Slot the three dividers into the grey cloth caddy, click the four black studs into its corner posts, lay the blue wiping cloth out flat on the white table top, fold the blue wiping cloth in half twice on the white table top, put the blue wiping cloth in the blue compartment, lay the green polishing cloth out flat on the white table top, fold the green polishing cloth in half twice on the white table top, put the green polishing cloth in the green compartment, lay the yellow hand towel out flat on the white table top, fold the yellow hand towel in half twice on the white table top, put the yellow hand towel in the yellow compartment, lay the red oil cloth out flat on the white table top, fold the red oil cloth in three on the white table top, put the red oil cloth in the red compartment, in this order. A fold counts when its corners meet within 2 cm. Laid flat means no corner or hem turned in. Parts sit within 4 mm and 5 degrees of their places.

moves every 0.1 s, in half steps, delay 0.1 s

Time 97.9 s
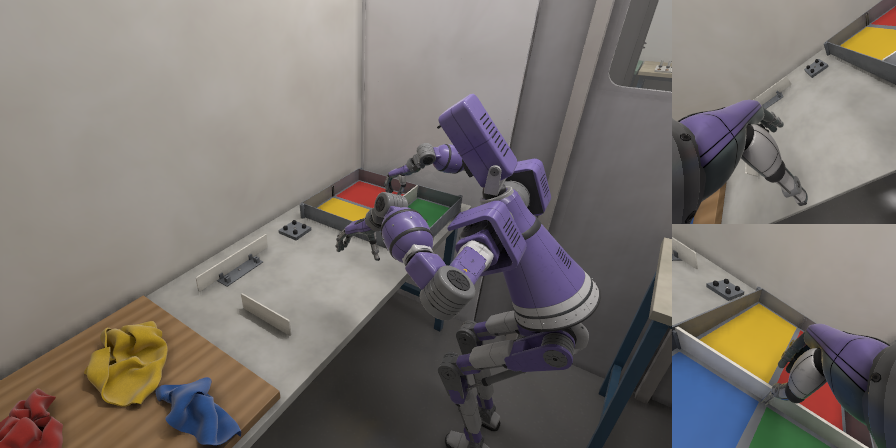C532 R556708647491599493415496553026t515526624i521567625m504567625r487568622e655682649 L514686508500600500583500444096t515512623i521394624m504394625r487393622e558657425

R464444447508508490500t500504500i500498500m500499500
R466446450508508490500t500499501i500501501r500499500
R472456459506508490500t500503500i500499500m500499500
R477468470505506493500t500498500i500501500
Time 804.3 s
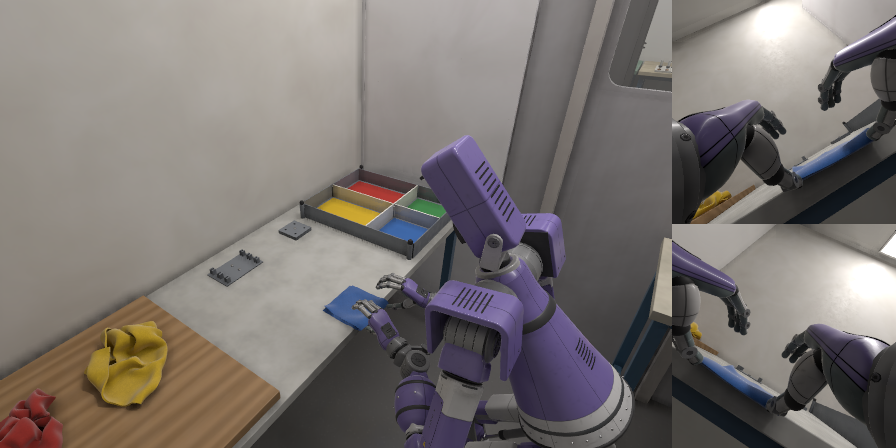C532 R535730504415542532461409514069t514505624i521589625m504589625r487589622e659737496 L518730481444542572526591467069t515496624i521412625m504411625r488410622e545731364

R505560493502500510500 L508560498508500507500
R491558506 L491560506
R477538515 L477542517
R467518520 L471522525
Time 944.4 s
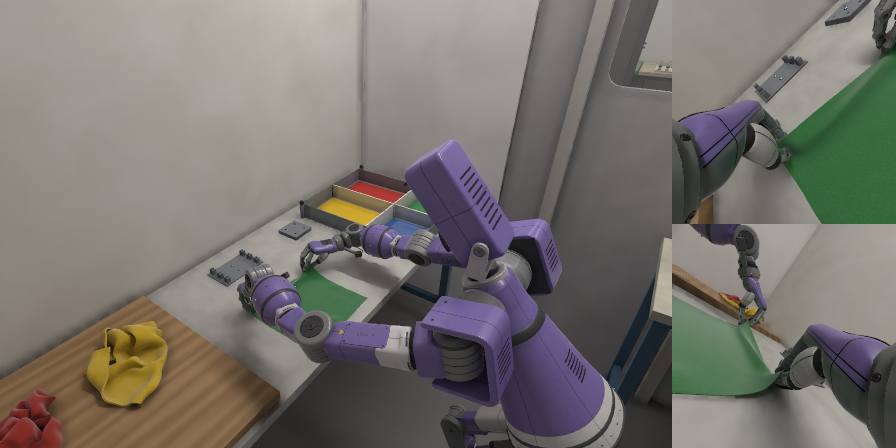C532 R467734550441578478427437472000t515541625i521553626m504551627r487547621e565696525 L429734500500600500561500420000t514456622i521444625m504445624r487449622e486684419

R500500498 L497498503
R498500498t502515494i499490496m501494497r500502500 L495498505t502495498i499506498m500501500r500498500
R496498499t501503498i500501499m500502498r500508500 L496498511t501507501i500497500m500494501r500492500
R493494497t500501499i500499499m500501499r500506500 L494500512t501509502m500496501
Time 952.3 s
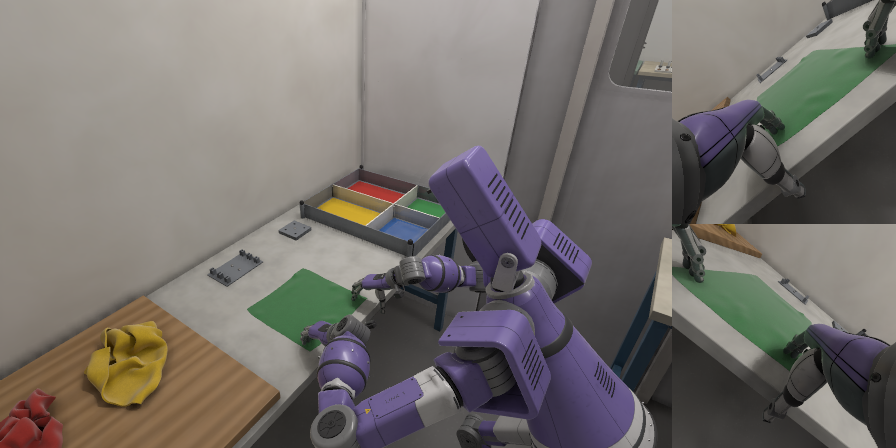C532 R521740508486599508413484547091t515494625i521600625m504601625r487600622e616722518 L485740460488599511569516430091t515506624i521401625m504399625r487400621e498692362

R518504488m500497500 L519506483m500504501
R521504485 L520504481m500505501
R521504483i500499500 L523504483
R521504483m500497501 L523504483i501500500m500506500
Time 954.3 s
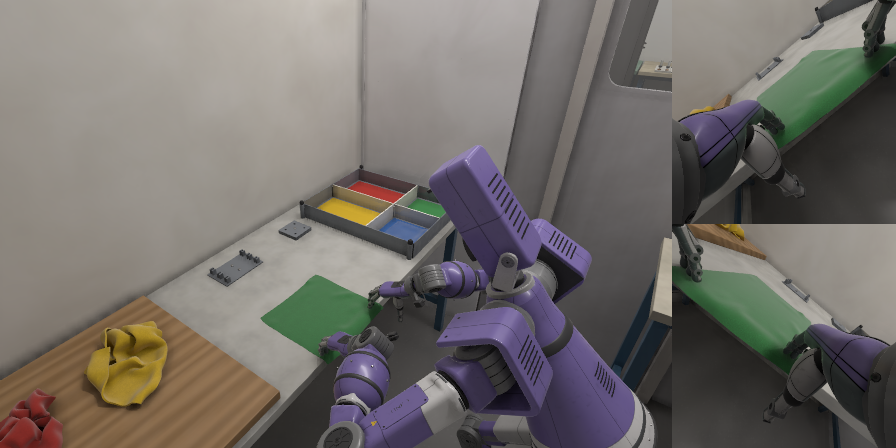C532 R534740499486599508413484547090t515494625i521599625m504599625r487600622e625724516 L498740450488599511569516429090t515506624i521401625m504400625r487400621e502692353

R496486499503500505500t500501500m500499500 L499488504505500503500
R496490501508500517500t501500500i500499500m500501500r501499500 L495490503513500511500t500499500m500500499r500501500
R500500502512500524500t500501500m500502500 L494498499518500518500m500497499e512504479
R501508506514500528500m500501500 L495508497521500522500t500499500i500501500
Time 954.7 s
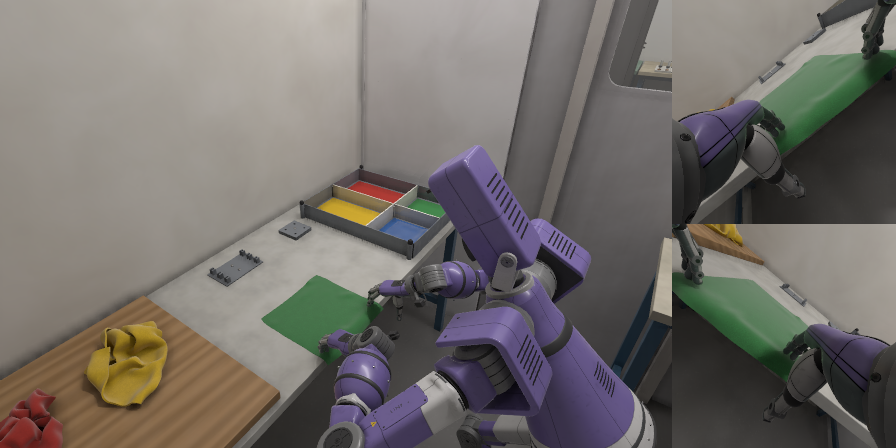C532 R533738499481598510414478546088t515495625i521599625m504597626r487600622e626724516 L498738451485598515568521430087t515505624i521402625m504406626r487400621e502692353

R501512506517500529500t500502501i500498501m500499500r500495500 L497512497524500523500
R503512505517500529500t500499500i500499500m500500499r500499500 L497514497526500523500t500499500r500501500
R501512506517500529500t500502500i500498500e548504485 L495512497526500523500
R501512504515500529500t500498500i500501500m500500499r499500500 L495512497524500523500t500499500i500502500m500501500r500502500
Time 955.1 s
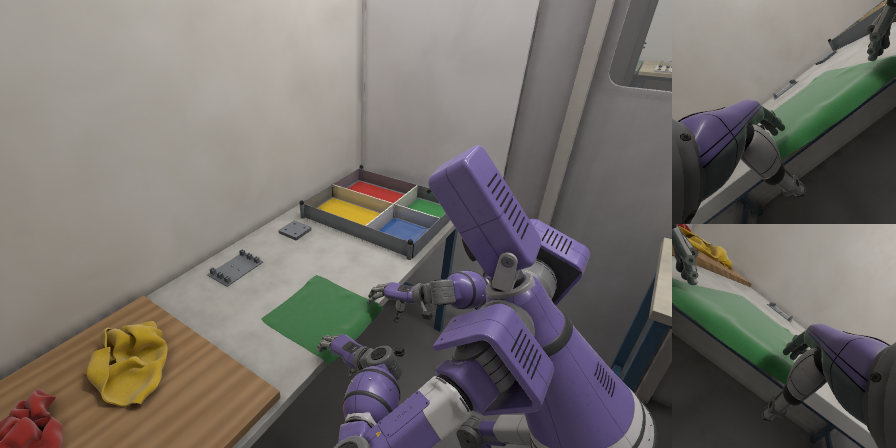C532 R533739500461589521421455543087t515495625i521597626m504597625r488596622e637726513 L496739451469590532563544436086t515504624i521403625m504403625r487401621e506695347

R499514504515500529500t500502499i500499500m500498500r500499500 L496514499524500525500t500497500r500502500
R499512504517502529500t500503500i500497500r500496500 L496514501524500523500t500499500
R498512502517502531500t500498500i500501500r500499500 L497514503524500523500t500499500i500501500r500503500e513528503
R498510502517500529500t500501500i500497500m500496501r500497500 L497512503524500523500t500493501i500505501m500503500r500505500
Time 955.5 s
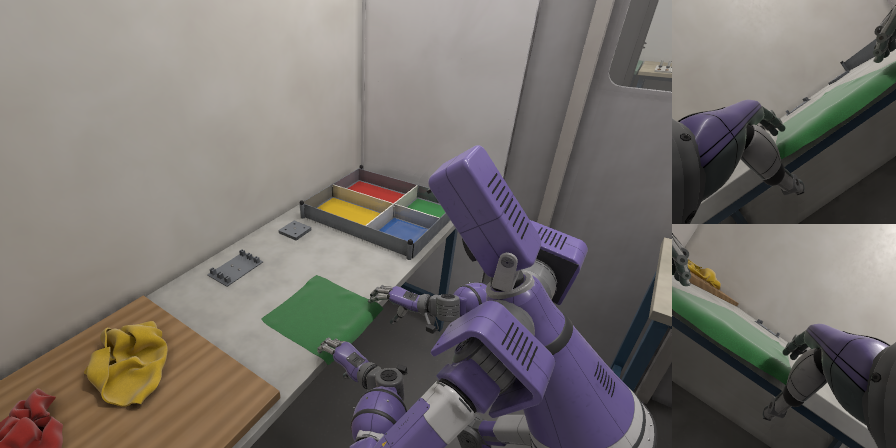C532 R532741502443576531434435536083t515497625i521595626m504596625r488596622e646728508 L495742451454576547553565446083t515502624i521405625m504403625r487403621e511701345

R497510503517500529500t500503500i500496500m500495501r500497500 L497510505524500523500t500497500i500504500r500503500
R497510503515500529500i500496499m500495500r500496500e510512471 L497510507524500523500t500496500i500504500m500505500r500504500
R495512503515500531500t500504500i500497500m500496500r500496500 L495510507526500525500t500498499i500503499m500505500r500504500
R493512504517500531500i500496500m500496500r500496500 L495510507524500523500t500497500i500504500m500505500r500505500
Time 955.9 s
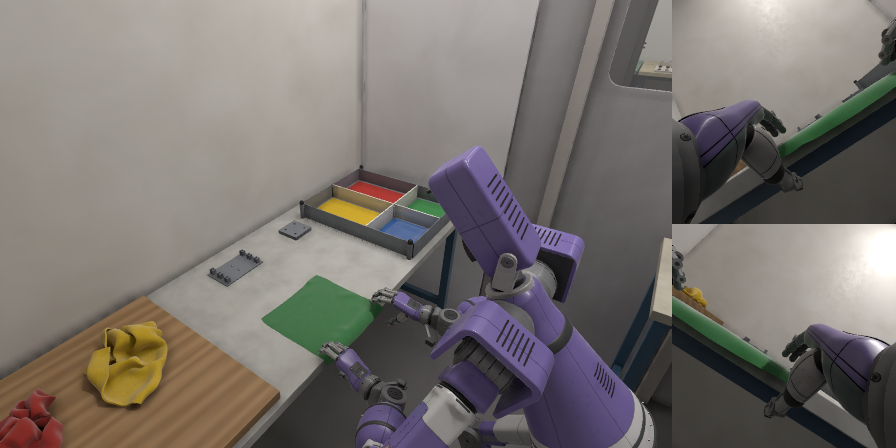C532 R531743502428557539450418528077t515500625i521591626m504591626r488592622e650731500 L494743452443557559540582459075t515498625i521409626m504407625r487408621e514707346

R491510504514500526500t500502499 L493508508519500520500t500499500i500501500m500501500r500503500
R485504505510500518500t500502500 L490506510516500515500t500493500i500504500m500502500
R483500508507500511500t500503500 L487504513510500508500t500501500i500501500m499500500
R486498509t500502500i500499500 L486500511t500494500i500504500m500503500
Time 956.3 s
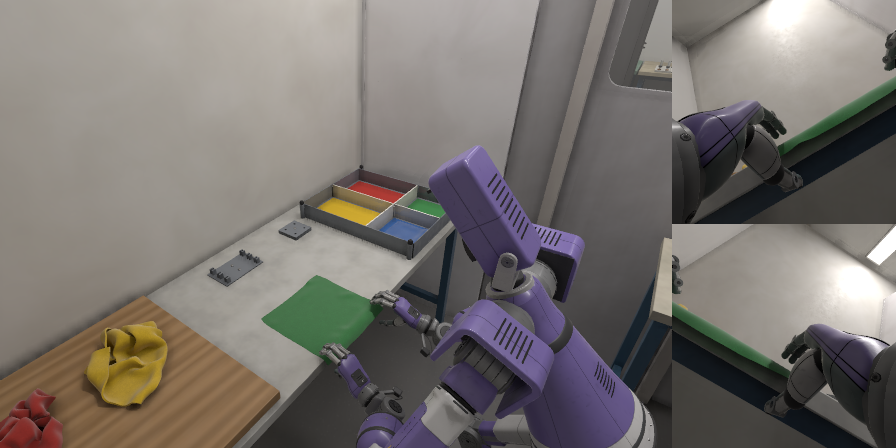C532 R528744503419538544466408518070t515503625i521588626m504587626r488588622e647734497 L492744454436538566527592473068t515494625i521412625m504410625r487412621e516714351

R491498506t500506500i500496500m500498499 L489498507t500501500i500499500m500502500
R497498503t500501500i500499500m500500499
Rt500501500i500501500m500501500
hold
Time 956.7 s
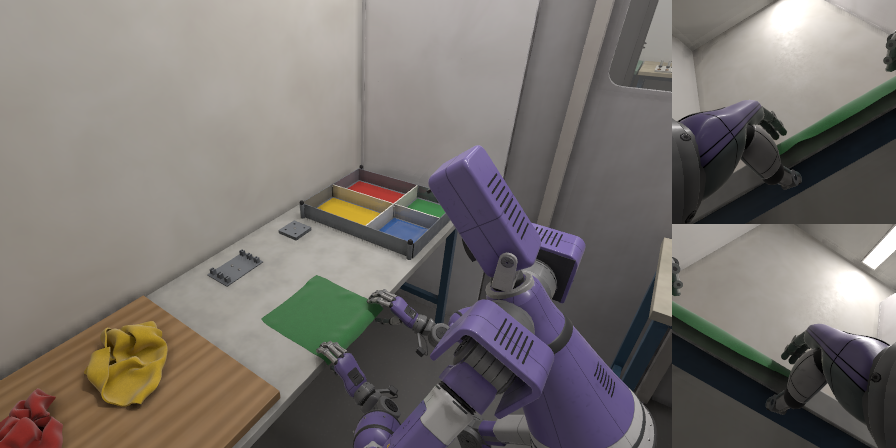C532 R526744505418536545468407517064t515507625i521586626m504587625r488588622e645734498 L490744456435536567526593474064t515493625i521413625m504413625r487412621e516714352

Rt500499500i500499500m500499501r500499500 Lt500499500i500502500m500501500r500501500
R502498502t500503500i500496500m500496500r500495500 L500498500r500504500
R504496501t500504500i500495500m500495500r500495500 L502496500t500494500i500504500m500502500r500507500
R504494499t500510500i500491500m500490500r500490500 L503492497t500498500i500503500m500503500r500503500
R506492499t500510500i500494500m500494500r500494500 L503488493t500493500i500506500m500508500r500506500
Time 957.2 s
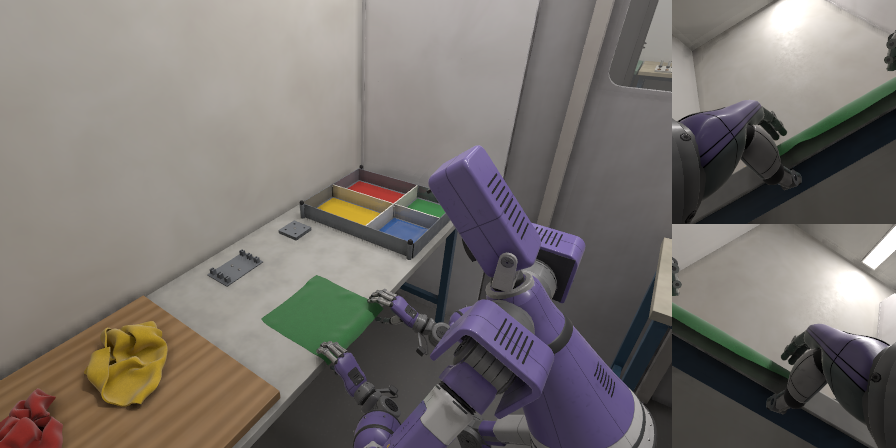C532 R527743505418536545468407517061t515508625i521584626m504584625r488584622e645734498 L490744456435536567526593474062t515491625i521415625m504414625r487416621e516714352

R505490497t500510500i500491500m500491500r500491500 L503486493t500490500i500511500m500512500r500510500
R505488497t500510500i500489500m500489500r500489500 L505486495t500489500i500512500m500512500r500512500
R503488497t500510500i500487500m500487500r500488500 L505488497t500490500i500512500m500512500r500512500
R503486497t500504500i500493500m500494500r500494500 L505488497t500497500i500506500m500506500r500505500
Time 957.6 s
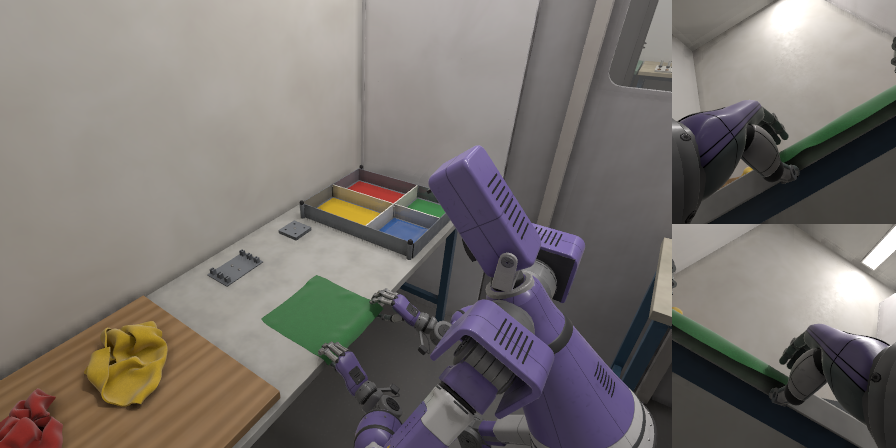C532 R528741504418536545468407517038t515520625i521573626m504573626r488574622e647734498 L491741455435537567526593474040t515481625i521426625m504426625r487426621e516713350

R503488497t500505500i500494500m500494500r500495500 L503490497t500497500i500505500m500505500r500505500
R503492497t500505500i500494500m500494500r500495500 L502492500t500496500i500505500m500505500r500505500
R502496498t500506500i500494500r500495500 L500496500t500495500i500505500m500505500
Rt500506499i500494499m500494499r500495500 L500498500t500494500i500505500m500505500r500505500
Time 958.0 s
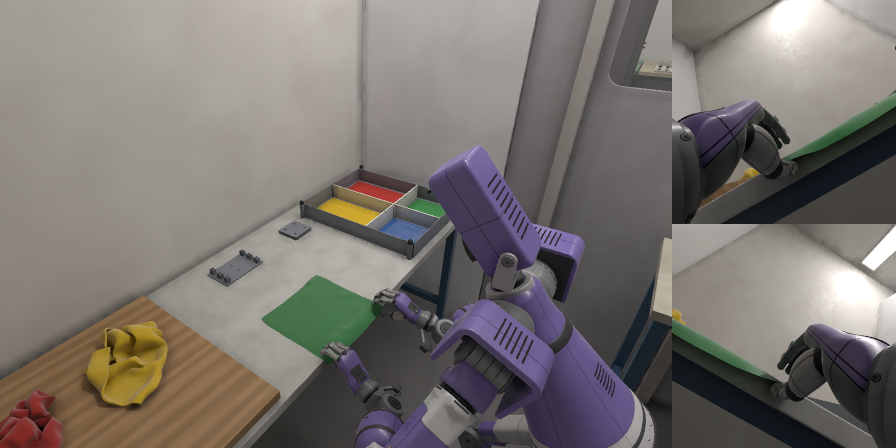C532 R529739504418536545468407517021t515527625i521563626m504563626r488565622e648733498 L492739454435537567526593474027t515476625i521434625m504434625r487434621e516712349

Rt500506500i500494500m500494500r500495500 Lt500494500i500505500m500505500r500505500
Rt500506500i500494500m500495500r500495500 Lt500494500i500505500m500505500r500505500
Ri500495500m500495500r500495500 Lt500494500i500505500m500505500r500505500
R500498500t500506500i500494500m500494500r500495500 L500498500t500494500i500505500m500506500r500505500
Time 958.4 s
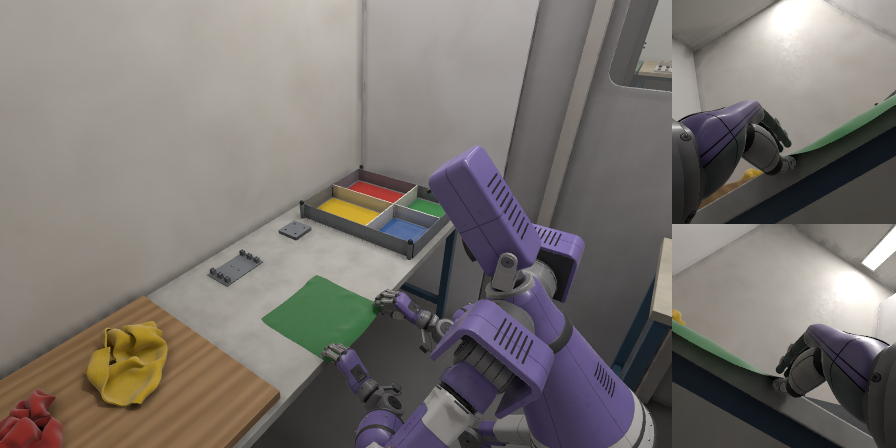C532 R529738504418536545468407517006t515534625i521556626m504556626r488558622e648733498 L492739454435537567526593474013t515469625i521441625m504440626r487440622e516712349

R500496500t500506499i500494499m500494499r500495500 Lt500494500i500505500m500506500r500505500
R500496500t500506500i500494499m500494500r500494500 L500496500t499494500i500506500m500506500r500505500
Rt500507500m500496500r500494500 Lt499494500i500506500m500506500r500505500
Rt500508499m500497500r500495500 Lt500494500i500506499m500506500r500505500
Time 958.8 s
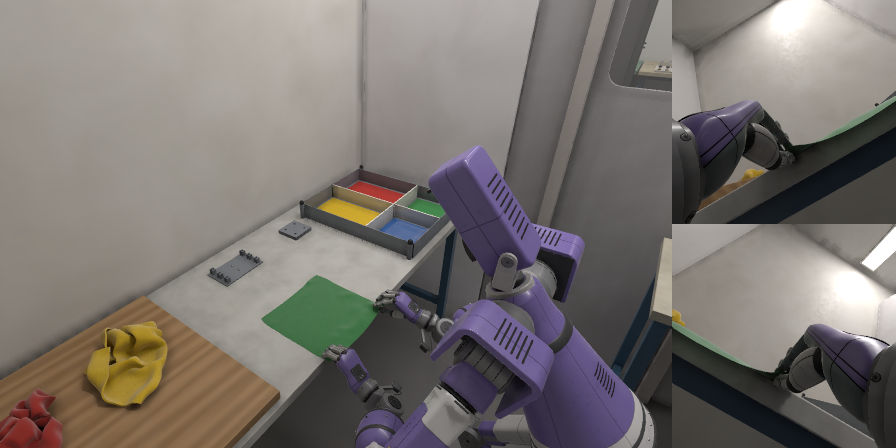C532 R529738504418536545468407517000t515538625i521551626m504549625r488552622e648733498 L492738454435537567526593474000t515462625i521446626m504447626r487446622e516712349

Rt500507498m500498499 Lt500492499i500506498m500506499r500505500
Rt501514495i499493497m500495497 Lt500493498m500504498
Rt502519493i499489496m501494497 Lt500486495i499508497m501506497
Rt502521492i499489496m501494497 Lt501480493i498511496m501507496
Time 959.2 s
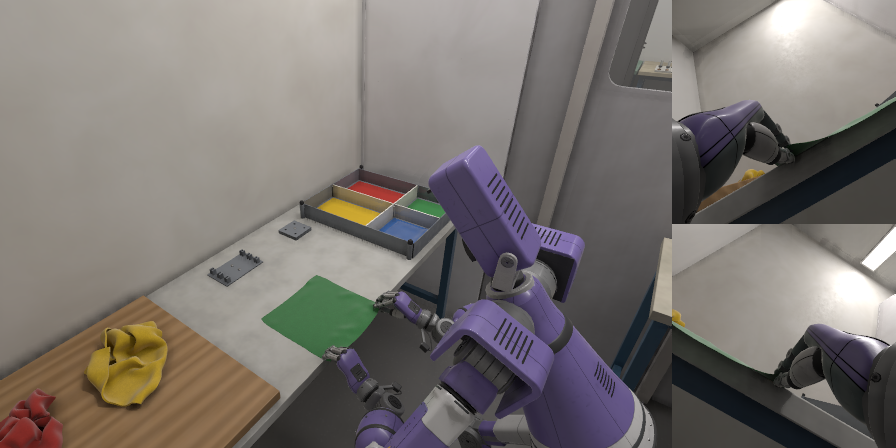C532 R529738504418536545468407517000t515538626i521549625m504548626r488547622e648733498 L492738454435537567526593474000t516462626i522449626m503449627r487452622e516712349

Rt502521492 Lt501478492i498513495m501508496
hold
hold
R497490503497500497500 L497492503497500497500e492490502
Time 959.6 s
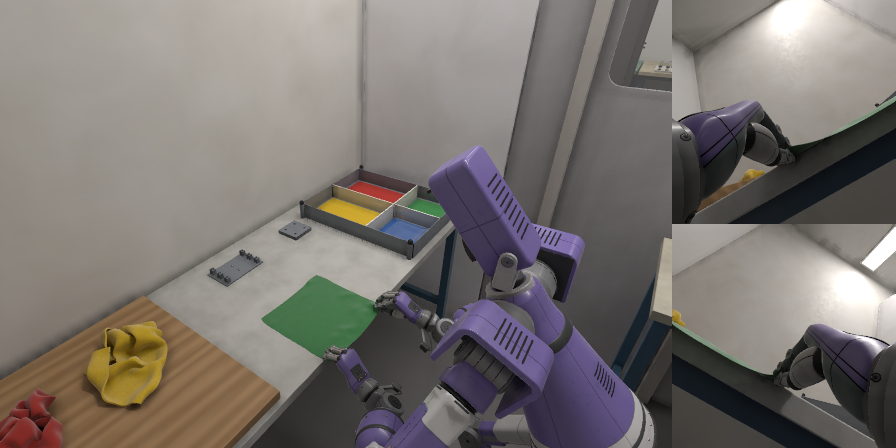C532 R529738504418536545468407517000t515539626i523547625m504548626r488547622e648733498 L492738454435536567526593474000t515462626i521451625m504449627r487453622e516712349

R493480506496500493500 L493482506492500493500
R490472510493500489500 L488470509490500492500
R483466514493500485500 L481460517490500490500
R476460522489500480500e474492530 L474458522484500485500t501480493i499509496m500506497
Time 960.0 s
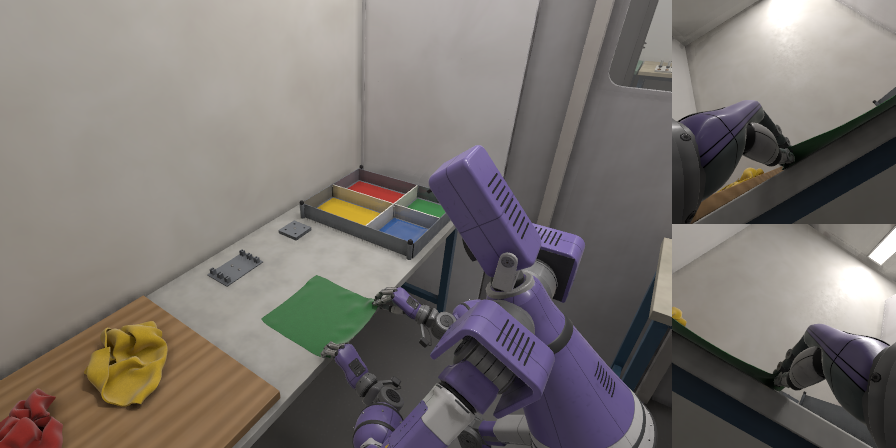C532 R527734505420542543463409520000t515539626i523547625m504548626r488547622e648733499 L490734455436542565529591470000t516462626i521451625m504450626r487453622e513708349

R469454525486500474500 L465456526479500480500t500485495i499507497m500504497
R461452529483500471500 L460454531476500477500t500486496i499506498m501504498
R456450530483500471500 L456452534476500477500t500484495i499507497e462454523
R456456532483498471500 L458454534476500477500t500483494i499508497m501503498
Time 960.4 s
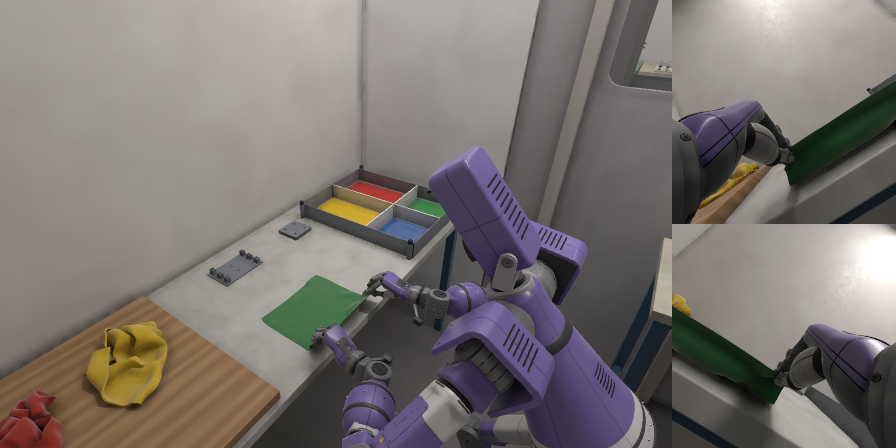C532 R521725510429559539449419529000t515540625i523548625m504548626r488547622e639730508 L483726461443559557542581458000t516462626i521451625m504452625r487453622e508702350

R458458532483498469500 L460456533476500477500t500481494m500505498
R460460531485500469500e423448550 L462462531476500477500t501480493i498510496
R459460530483500471500 L459464530474500475500t501479492m500506497
R459464530483500471500 L461468529474500475500i498512495
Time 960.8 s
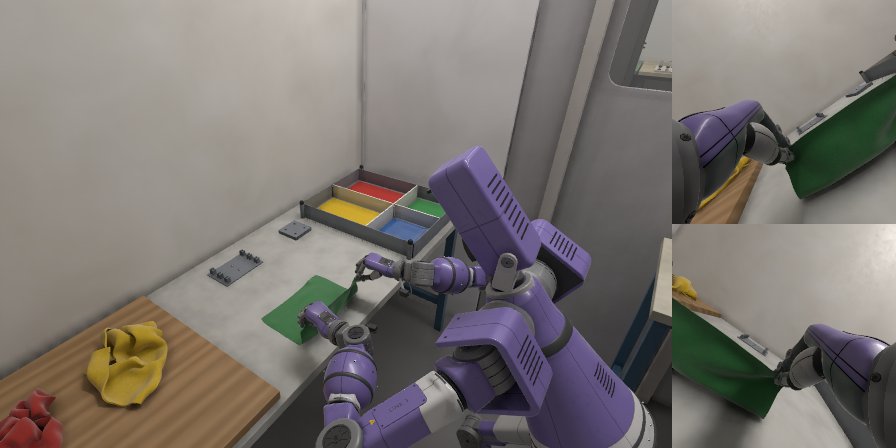C532 R512716517444577531432437537000t515540625i523548625m504548626r488547622e622720520 L475717468455577545554564445000t516460626i522450625m504452626r487453622e500692357

R462464531483500469500 L462468531476500475500
R460474531483500471500 L458478534476500477500m501504498
R456490532483500471500 L454492535476500477500
R453512535483500471500 L455514537476500477500e484472567
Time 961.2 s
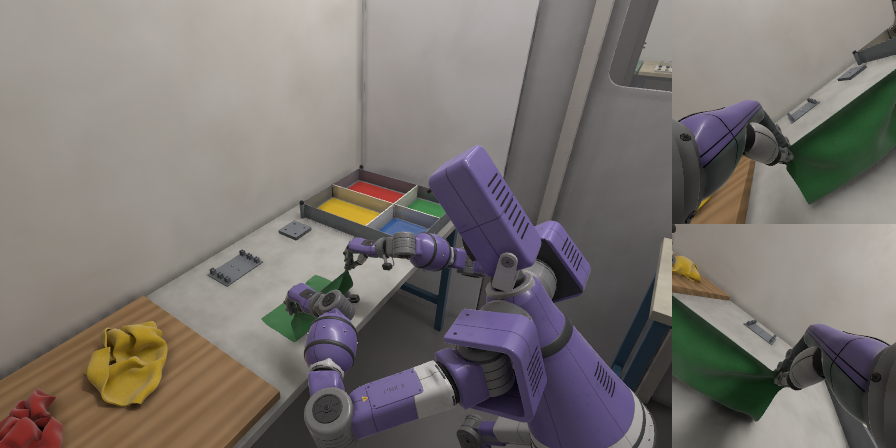C532 R504710523463591520420458544000t516540625i523548625m504548626r488547622e606710525 L466711474470591530563542435000t515460625i520450626m503453625r487453622e494683368

R449530536484500473500 L454530541476500477500
R451540536486500474500 L455538539479500478500
R454544533489500478500 L456542534482500482500
R460544531489500480500 L458544532484500485500
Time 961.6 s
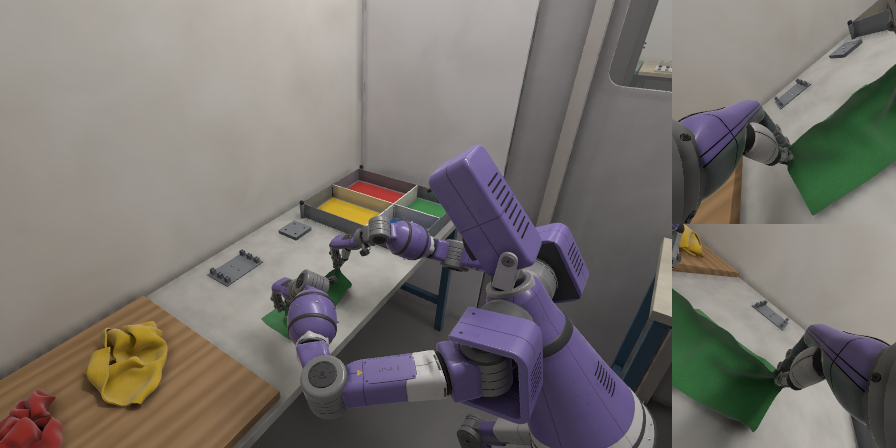C532 R494715530484598509414482547000t516540625i523548625m504548626r488547622e592702523 L457717482487598513569518430000t515459625i520450626m503453625r487453622e492679384

R464544533490500482500 L464544531484500485500
R471536527493500485500 L470534523487498489500
R480528519496500491500 L479522517492498493500
R490516510499500496500 L489510507
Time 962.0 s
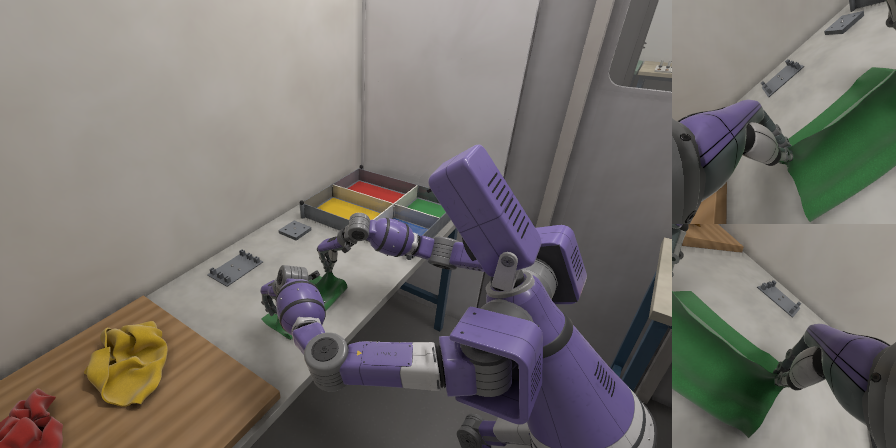C532 R487724537498600501412498547000t516540625i523548625m504548626r488547622e581697519 L450726488499600501570502428000t515459625i520450626m503453625r487453622e493679399

R497506505 L496504501500500500500t501485495i500510496m501503498
Lt500490497i500507497m501502499
L500500500
Lt500490497
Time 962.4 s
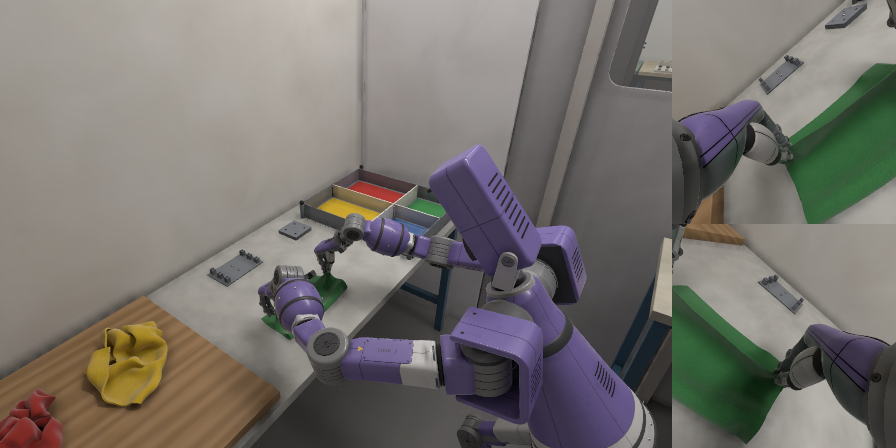C532 R485726538500600500412500547000t516540625i523548625m504548626r488547622e579696518 L448727489500600500570500428000t516459625i522449626m504452625r487453622e494680402

hold
R498502502 L498502502
R495508505 L493506506
R488514511 L488512509
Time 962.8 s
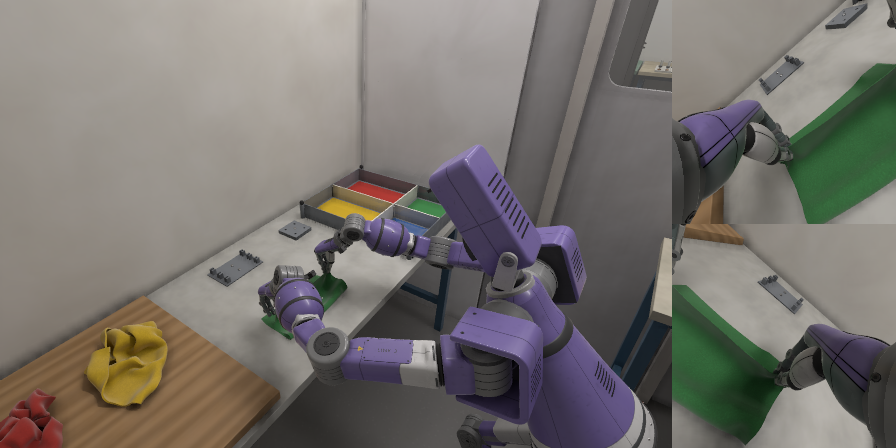C532 R485726538500600500412500547000t516540625i523548625m504548626r488547622e579696518 L448727489500600500570500429000t516459625i522449626m504452625r487453622e494680402

R479520517 L480516513
R474522520 L475518518
R477522515 L478518519
R482520512 L483520516
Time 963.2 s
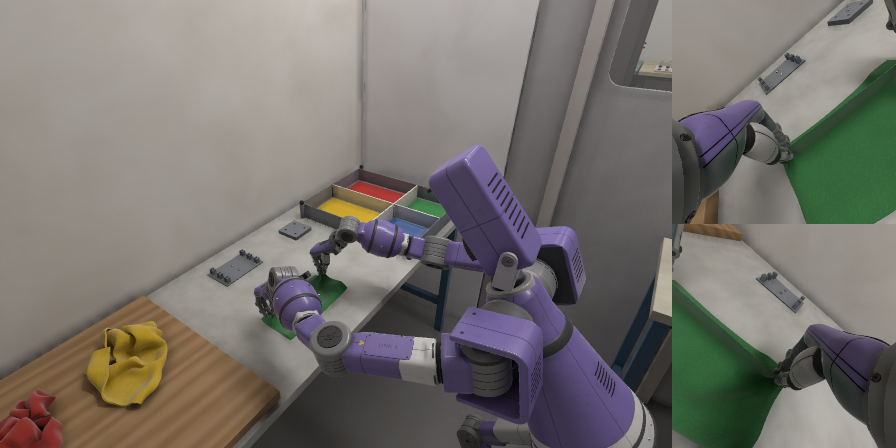C532 R481731542500600500412500547000t516540625i523548625m504548626r488547622e575694515 L444731492500600500570500429000t516459625i522449626m504452625r487453622e495681408

R486520509 L486518511
R490520508 L490518508
R493514508 L495514507
R497510505 L497508507
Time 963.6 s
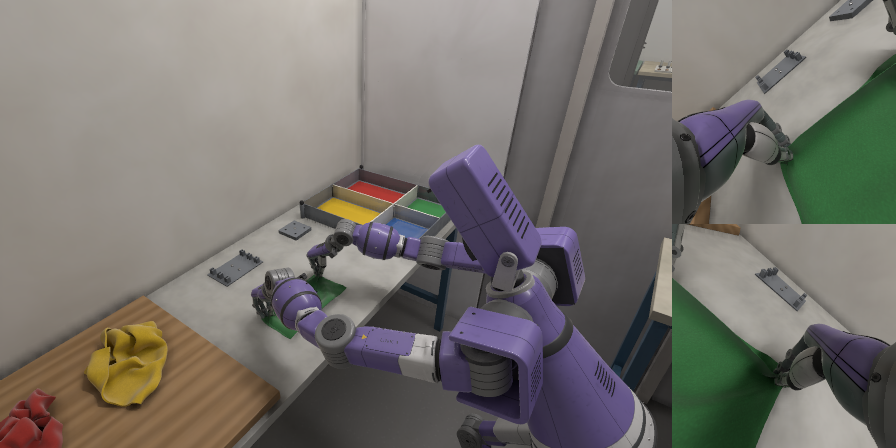C532 R478735544500600500412500547000t516540625i523548625m504548626r488547622e571692512 L441735495500600500570500429000t516459625i522449626m504452625r487453622e498682414

hold
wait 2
L500502500
Ri497491496
R497500503t501514495i498495498m500498498r500503500 L497502503t500494497i499505498m500500499r500497500
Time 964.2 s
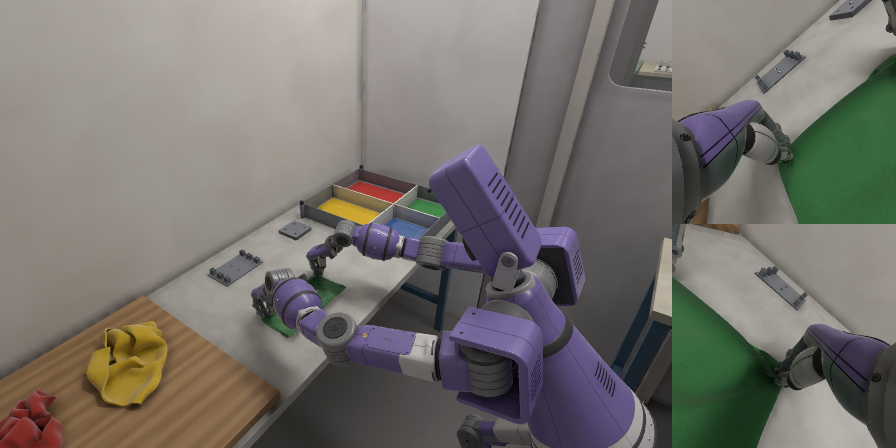C532 R478736544500600500412500547000t516540625i523548625m504548626r488547622e571692512 L441735495500600500570500429000t516458625i522448626m504452625r487453622e499682416

R493500504t500508498i498499500m500501499 L493502506t499497498i499502499m500498499r500496500
R487500507t500497499i499509501m500509499r500506499 L490500508t499505499i499493500m500490500r500489501
R486498509t500502499i499503500m500503499r500503500 L490498510t499501500i499498500m500495501r500495500
R484496510t501496499i499508499m500507500r500508500 L489498513t500507500i500493499m500490501r500492500
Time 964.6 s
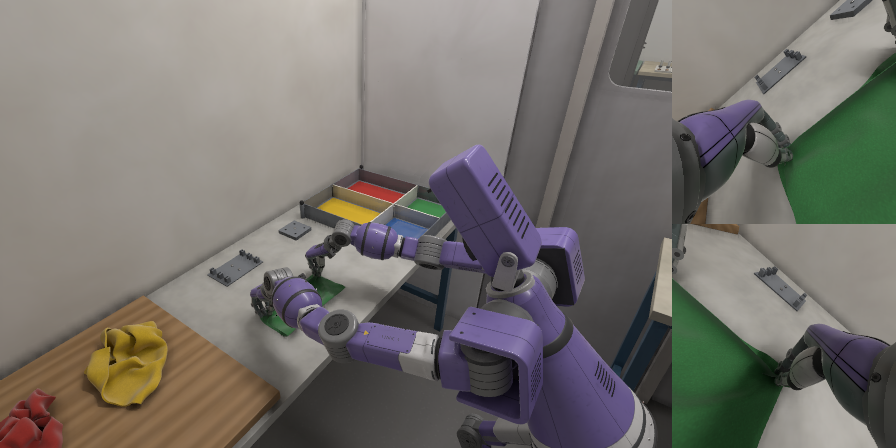C532 R476736545500600500412500547000t514540625i521551626m504551625r488550622e569690510 L439735497500600500570500429000t515459624i521447626m504449625r487448622e500682419

R486494509t501498500i500505499m500502501r500504500 L490496512t500503500i500498499m500497500r500498499
R489484507t501491500i500510499m500507501r500508500 L495484507t500508500i500493500m500493500r500492500
R495470503t500488500i500511500m500511500r500509500 L498470502t500511500i500489501m500490500r500491500
R498462500t500485500i500514501m500513500r500514500 L500462498t500516500i500485500m500486500r501488500
